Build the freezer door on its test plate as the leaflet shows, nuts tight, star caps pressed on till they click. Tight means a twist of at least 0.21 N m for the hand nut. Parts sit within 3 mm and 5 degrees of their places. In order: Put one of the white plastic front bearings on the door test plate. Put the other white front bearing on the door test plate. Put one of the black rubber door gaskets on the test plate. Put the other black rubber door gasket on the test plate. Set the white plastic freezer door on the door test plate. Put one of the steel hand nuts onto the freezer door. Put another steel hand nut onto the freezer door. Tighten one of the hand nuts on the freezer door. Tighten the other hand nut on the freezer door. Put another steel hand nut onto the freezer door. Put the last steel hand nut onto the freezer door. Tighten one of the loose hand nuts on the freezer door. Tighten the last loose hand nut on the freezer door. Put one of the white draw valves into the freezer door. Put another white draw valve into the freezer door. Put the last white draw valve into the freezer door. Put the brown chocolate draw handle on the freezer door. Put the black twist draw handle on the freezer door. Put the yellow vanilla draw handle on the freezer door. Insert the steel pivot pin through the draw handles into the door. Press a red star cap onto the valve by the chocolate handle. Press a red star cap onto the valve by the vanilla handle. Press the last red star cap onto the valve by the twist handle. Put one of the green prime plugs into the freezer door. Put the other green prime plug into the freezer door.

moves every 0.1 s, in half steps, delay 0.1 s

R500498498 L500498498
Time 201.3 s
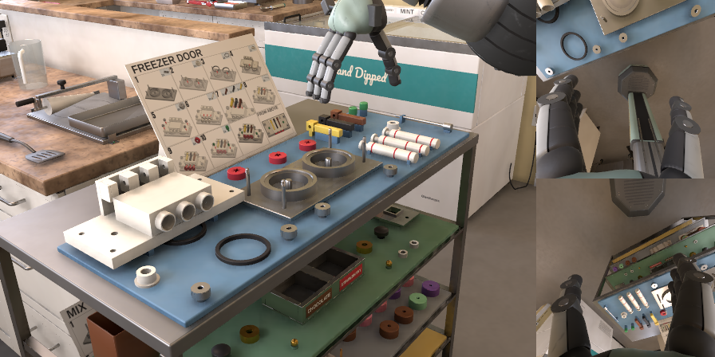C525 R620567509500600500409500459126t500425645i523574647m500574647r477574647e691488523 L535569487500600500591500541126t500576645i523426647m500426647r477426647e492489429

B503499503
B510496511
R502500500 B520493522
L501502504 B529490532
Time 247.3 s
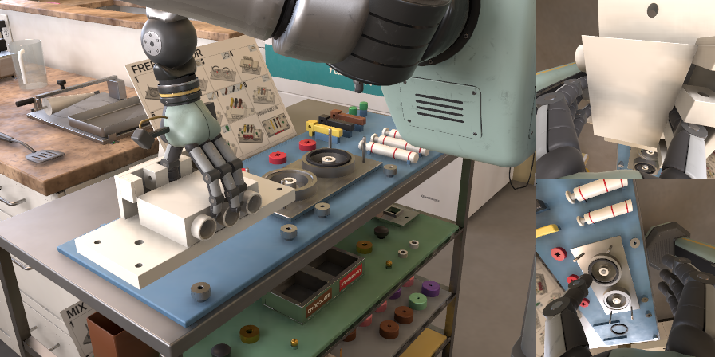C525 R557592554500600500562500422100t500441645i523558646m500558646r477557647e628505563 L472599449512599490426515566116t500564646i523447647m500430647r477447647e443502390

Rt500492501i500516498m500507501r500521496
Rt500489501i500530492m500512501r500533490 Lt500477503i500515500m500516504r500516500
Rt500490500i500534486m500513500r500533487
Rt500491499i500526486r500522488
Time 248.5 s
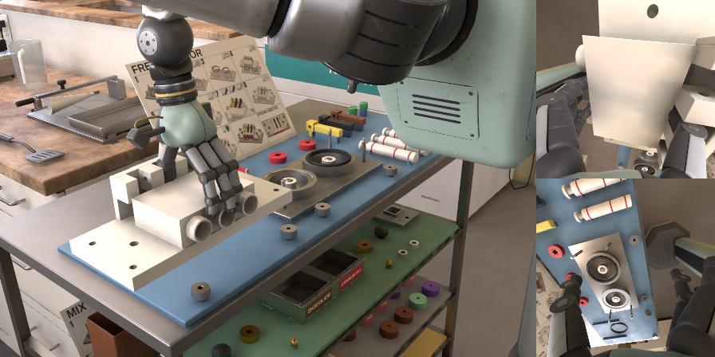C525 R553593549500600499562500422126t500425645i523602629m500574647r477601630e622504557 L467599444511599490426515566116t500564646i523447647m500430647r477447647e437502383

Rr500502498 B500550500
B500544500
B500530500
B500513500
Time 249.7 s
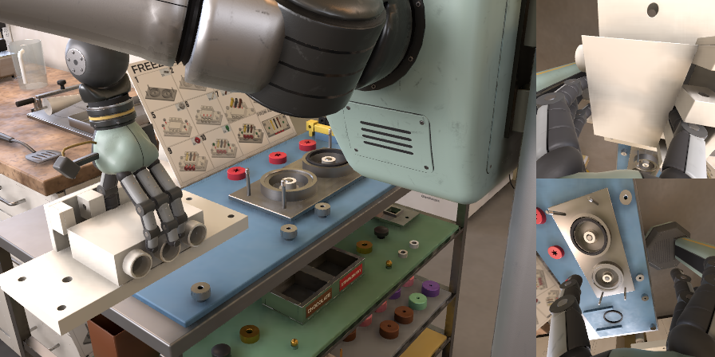C525 R538592532500600500562500422126t500425645i523602629m500574647r477601631e609504542 L452599427512599490426515566116t500564646i523447647m500430647r477447647e424502369

hold
R485498493500502500500t500502500m500499500r500502498
R459498482498504500500t500505500m500495500
R428514473498508500500t500508500m500492500
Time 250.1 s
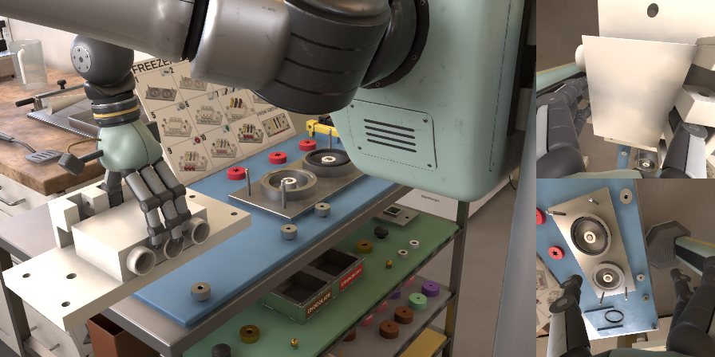C525 R535592532500600499561499421126t500427645i523602629m500572647r477601631e604503543 L453599428512599490426515566116t500564646i523447647m500430647r477447647e424502369

R402532470498512500500t500510500m500490500r500502498
R393542467497512497500t500511500m500490500
R393546467496512499500t500509500m500490500e367504497
R393550466498512502500t500507500m500490500e372514487
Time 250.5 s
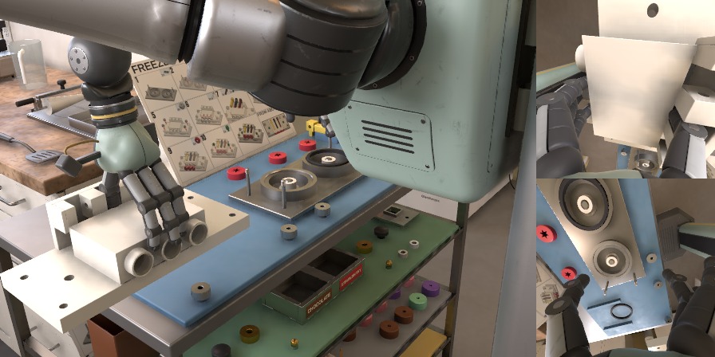C525 R511601525502600497553496416102t500439645i523602629m500559647r477600631e576502544 L453599428512599490426515566116t500564646i523447647m500430647r477447647e424502369

R393550464498512502500t500505500m500489500e373528480
R393548464498512500500t500506500m500489500e379534473
R395544464498512500500t500507499m500489496e385536464 L502488498
R395546464496512501500t500508499m500489492e391542457
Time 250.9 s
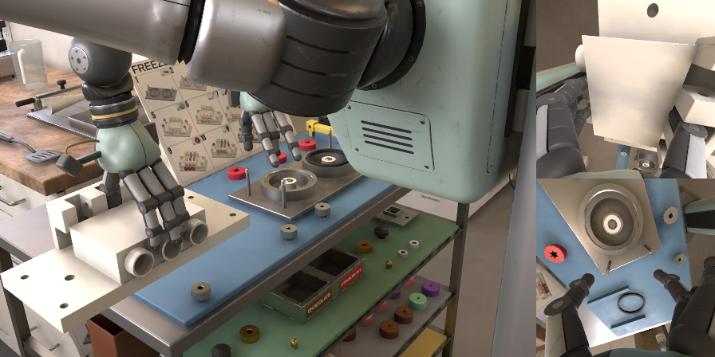C525 R487613518504600494545493411082t500446645i523602629m500545646r477600631e550508538 L453599427512599490426515566116t500564646i523447647m500430647r477447647e424502369

R393548466496514501500t500508499m500489488
R395548464498514500500t500508497m500490487
R396546462498512502500t500509494m500491491
R405542466498510502500t500509491m500491496
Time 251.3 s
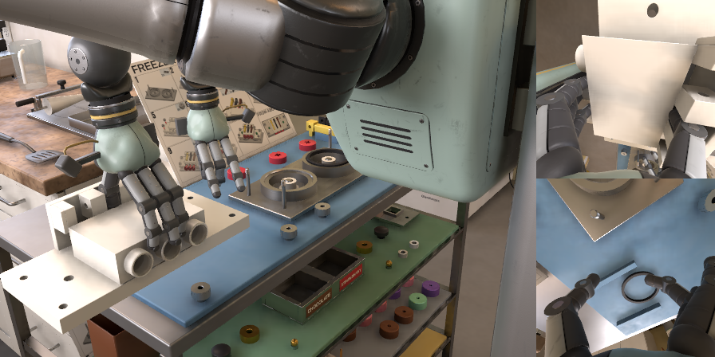C525 R463624510504600491536490407058t500455643i523602629m500531632r477600631e527519525 L453599427512599490426515566116t500564646i523447647m500430647r477447647e424502369

R424536475498508502500t500509489m500490499
R454534485500506502500t500509489m500493500
R480530496t500510493m500495500
R496522501t500508496m500496500
